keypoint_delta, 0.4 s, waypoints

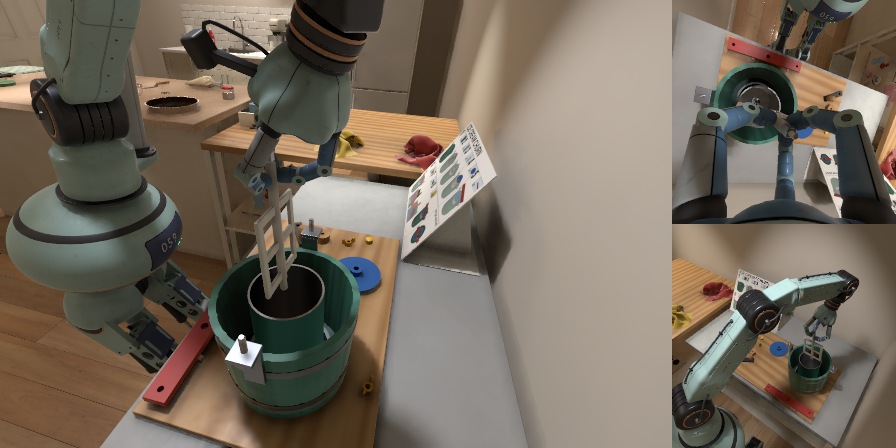R -68 158 327, -37 89 27, 45 -8 89, 8, tips 0 -17 132, 9 6 131, -5 5 133. Base. Camera 1295, 2 56 83, 100 -4 0

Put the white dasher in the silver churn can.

R513616490492492515485492502t500505498i498499499m502492496 B500500500
